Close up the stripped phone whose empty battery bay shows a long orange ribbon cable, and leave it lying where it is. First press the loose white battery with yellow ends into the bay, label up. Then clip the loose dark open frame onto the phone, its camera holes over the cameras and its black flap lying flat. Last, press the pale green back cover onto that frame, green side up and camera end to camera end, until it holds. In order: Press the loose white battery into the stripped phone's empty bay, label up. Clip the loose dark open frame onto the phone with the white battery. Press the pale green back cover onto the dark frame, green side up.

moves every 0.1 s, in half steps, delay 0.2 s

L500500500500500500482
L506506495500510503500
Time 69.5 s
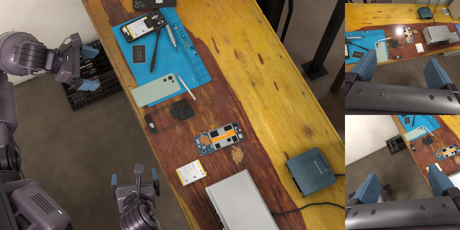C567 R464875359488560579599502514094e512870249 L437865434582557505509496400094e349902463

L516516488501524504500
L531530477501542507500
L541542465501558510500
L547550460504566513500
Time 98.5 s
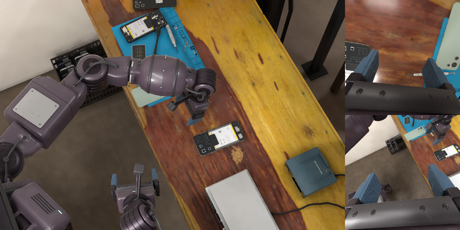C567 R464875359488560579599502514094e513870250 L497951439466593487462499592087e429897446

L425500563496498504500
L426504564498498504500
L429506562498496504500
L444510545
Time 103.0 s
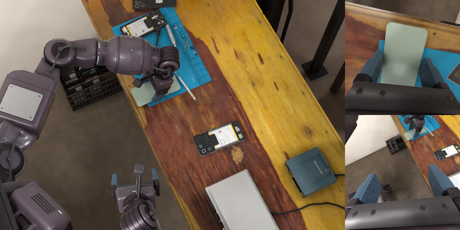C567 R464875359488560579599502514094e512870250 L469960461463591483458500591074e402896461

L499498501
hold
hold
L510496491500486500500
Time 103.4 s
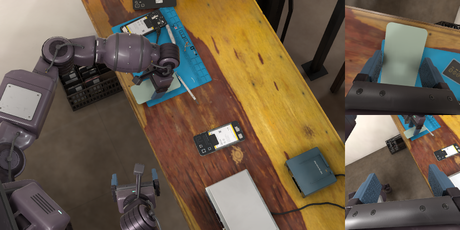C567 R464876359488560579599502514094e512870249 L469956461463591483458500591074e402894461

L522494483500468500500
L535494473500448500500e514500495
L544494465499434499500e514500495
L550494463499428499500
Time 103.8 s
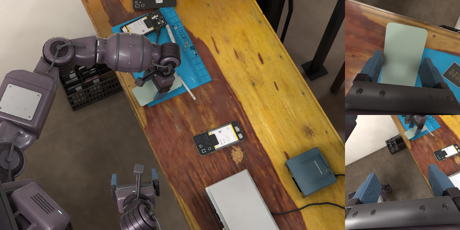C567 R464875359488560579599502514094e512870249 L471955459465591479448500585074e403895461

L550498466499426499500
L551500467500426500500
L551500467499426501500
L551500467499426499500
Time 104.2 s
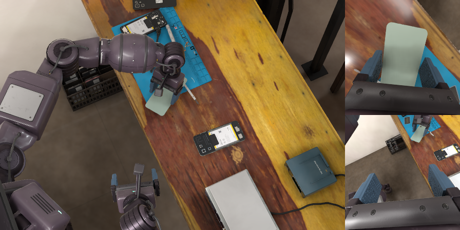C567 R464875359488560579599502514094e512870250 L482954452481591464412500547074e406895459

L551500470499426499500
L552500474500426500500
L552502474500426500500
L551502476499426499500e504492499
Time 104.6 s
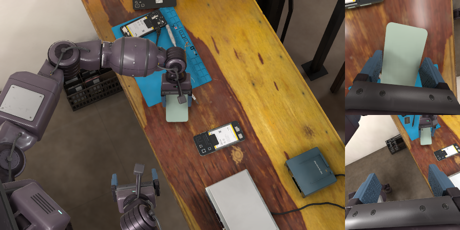C567 R464875359488560579599502514094e512870249 L493954445503591459400500493074e407897459

L548502478499426499500
L549500480501426499500
L549502480500426500500
L548504481500426500500
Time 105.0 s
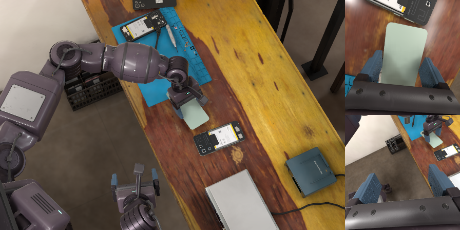C567 R464875359488560579599502514094e512870249 L504955439524591467420499440074e408896458

L545504481500426500500
L545502481500426500500
L543504482500426500500
L542506484500426500500
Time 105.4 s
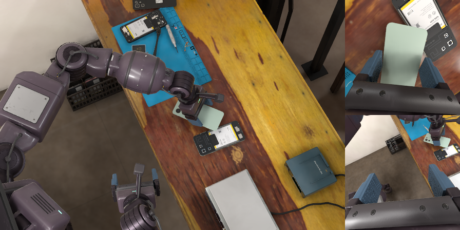C567 R464876359488560579599502514094e512870249 L515955435538591485464500407074e414895456

L539508484500428500500
L530508486500442500500
L519510491500460500500
L507508496500480500500
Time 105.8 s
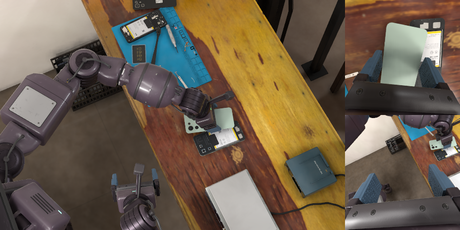C567 R464876359488560579599502514094e512870249 L524957431540591507518500402074e424896450

hold
L500500500
hold
L503500494
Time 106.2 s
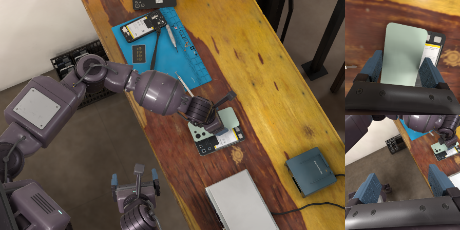C567 R464875359488560579599502514094e512870249 L526958430538591515536500407074e428897447

L513502470
L523504445e534500475
L521506446501498501500
L515508465
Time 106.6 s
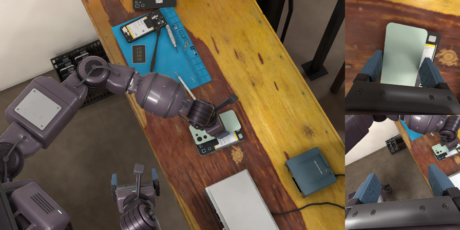C567 R464875359488560579599502514094e512870249 L528959425538592514536500407074e429897446

L507512483
L503512494
L500510500
L500508500
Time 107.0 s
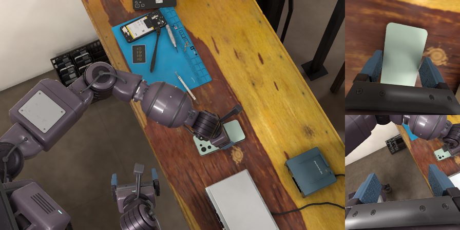C567 R464875359488560579599502514094e512870250 L531961419537592515536501407074e435899441

L500508500
L500512500
hold
L500510500
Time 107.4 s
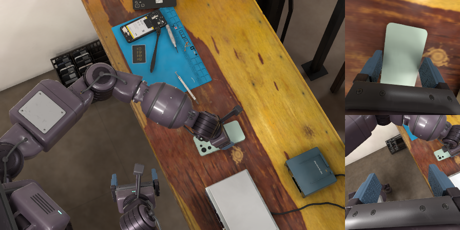C567 R464875359488560579599502514094e512870249 L531962419537592515537500407074e435899441

L500504500
L500498500
L500492500
L500486500
L500486500
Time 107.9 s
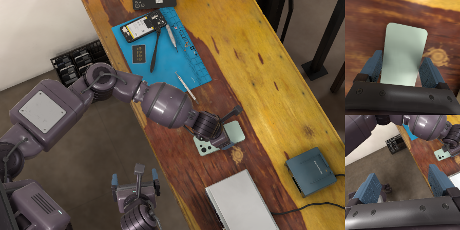C567 R464876359488560579599502514094e513870250 L531962419537592515536501407074e435899441

hold
hold
hold
hold
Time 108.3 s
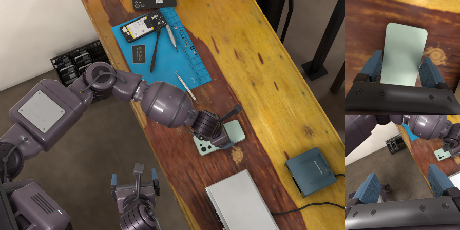C567 R464875359488560579599502514094e513870250 L531960419537592515536501407074e435898441

hold
hold
L500502500
L500508500
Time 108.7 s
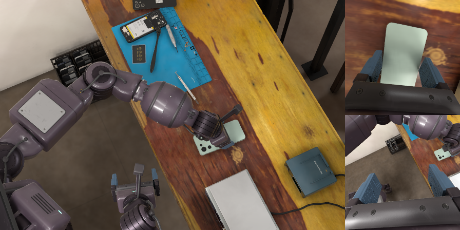C567 R464875359488560579599502514094e513870250 L531960419537592515536501407074e435898441

L500512500500500500514
L499510499500500500512
L499504499
hold
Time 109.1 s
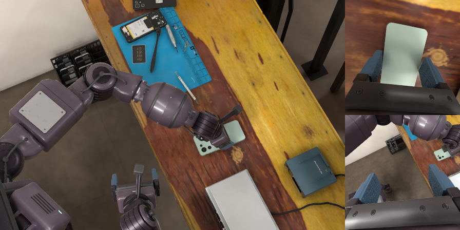C567 R464875359488560579599502514094e513870250 L531962419537592515537501407075e435899441

hold
hold
hold
hold
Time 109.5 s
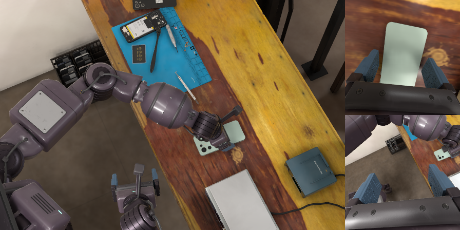C567 R464876359488560579599502514094e512870250 L531962419537592515536501407086e435899441

L496480498501500499508
L489456497502502496500
L472434493502504493500
L453426486503504489500
L440430481505506485500
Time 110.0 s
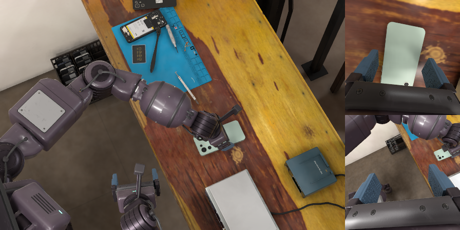C567 R464876359488560579599502514094e513870250 L530957418539591516536501407094e433897443

L433436480507508483500e441462542
L426442478505508482500e439464539
L426448478505508482500e437472535
L440462481505506485500e451482526
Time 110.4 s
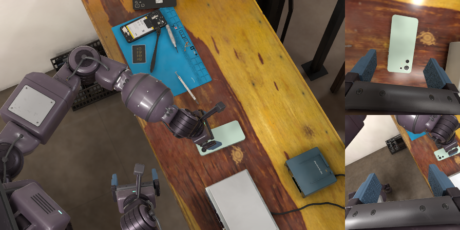C567 R464876359488560579599502514094e513870249 L518942415549586517532501405094e422889452

L458476487503504489500e467488517
L479490492
hold
L500498500
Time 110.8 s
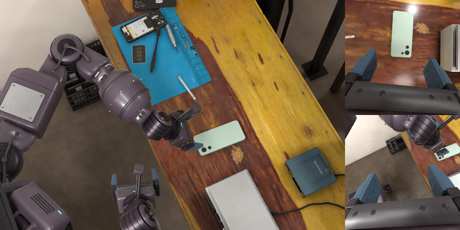C567 R464876359488560579599502514094e513870250 L505932411560578517527500404094e411884458

hold
hold
hold
L500500500
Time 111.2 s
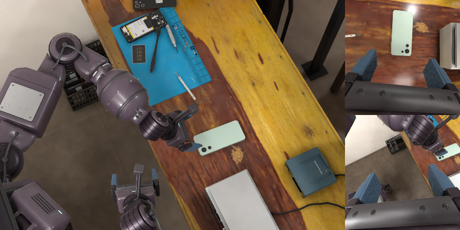C567 R464875359488560579599502514094e513870250 L504932410560578517527500404094e411884458

hold
hold
hold
hold
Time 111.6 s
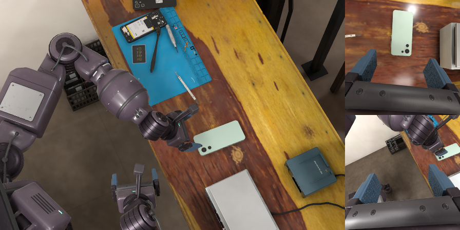C567 R464875359488560579599502514094e513870250 L504932410560578517527500404094e411884458

hold
hold
hold
hold
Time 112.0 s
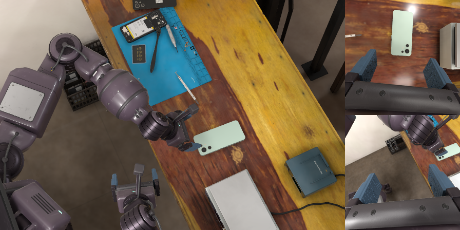C567 R464875359488560579599502514094e513870250 L504932410560578517527500404094e411884458

done
